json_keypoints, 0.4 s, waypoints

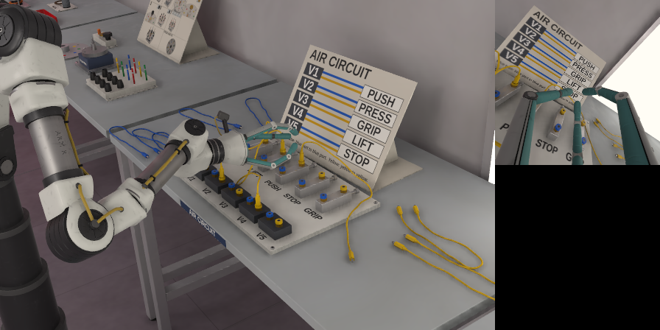R 491 -519 167, 86 -49 -15, -48 -87 10, 23, tips 0 -18 200, 15 9 199, -16 9 199. Base. Camera -810 -1208 902, 74 47 -48, 50 -86 -7
{"arm": {"points": [388.0, -459.9, 184.8, 501.4, -499.8, 164.4, 480.8, -537.3, 168.7], "thumb": [0.0, -18.1, 199.8], "index": [15.3, 9.1, 199.0], "middle": [-15.6, 8.8, 199.2]}, "base": [0.0, 0.0, 0.000]}

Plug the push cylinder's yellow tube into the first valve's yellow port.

{"arm": {"points": [386.5, -461.3, 184.5, 500.0, -501.2, 164.4, 479.5, -538.5, 168.6], "thumb": [0.0, -18.0, 199.9], "index": [14.8, 9.0, 199.2], "middle": [-15.0, 8.7, 199.3]}, "base": [-19.7, -8.4, -0.203]}
